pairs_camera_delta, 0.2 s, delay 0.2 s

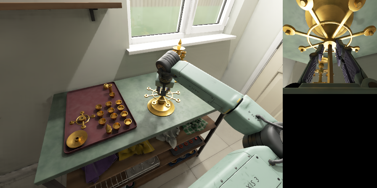R 122 -20 663, 9 38 92, -98 -14 16, 31. Base. Camera 521, 0 -79 -62

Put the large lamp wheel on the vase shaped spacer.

position x=+0 y=+1 z=+1 rotation rx=+0.0 ry=+5.4 rz=+4.2 grip=-9 | base forward=+0 left=+0 turn_left=+0.0
